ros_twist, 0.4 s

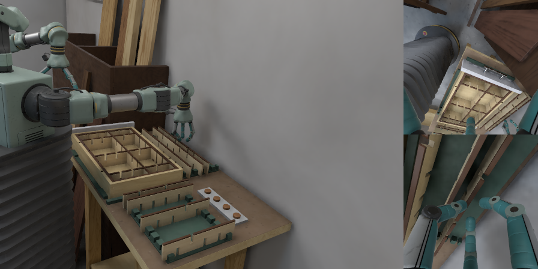R 671 -340 86, 7 -4 -100, 87 -49 8, 27, tips 0 -16 147, 22 12 147, -21 12 147. L 445 210 265, 0 -1 -100, 89 45 0, 142, tips 0 109 127, 95 -55 129, -95 -55 129. Base. Camera -691 -1046 715, 85 38 -37, 44 -89 11

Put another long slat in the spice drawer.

right_twist: {linear: {x: -0.003, y: 0.000, z: -0.006}, angular: {x: 0.01, y: 0.02, z: 0.00}}
right_gripper: {position: 0.027}
right_thumb: {thumb_x: 0.000, thumb_y: 0.000, thumb_z: 0.000}
right_index: {index_x: 0.000, index_y: 0.000, index_z: 0.000}
right_middle: {middle_x: 0.000, middle_y: 0.000, middle_z: 0.000}
left_twist: {linear: {x: 0.000, y: 0.000, z: 0.000}, angular: {x: 0.00, y: 0.00, z: 0.00}}
left_gripper: {position: 0.142}
left_thumb: {thumb_x: 0.000, thumb_y: 0.000, thumb_z: 0.000}
left_index: {index_x: 0.000, index_y: 0.000, index_z: 0.000}
left_middle: {middle_x: 0.000, middle_y: 0.000, middle_z: 0.000}
cmd_vel: {linear: {x: 0.000, y: 0.000}, angular: {z: 0.000}}
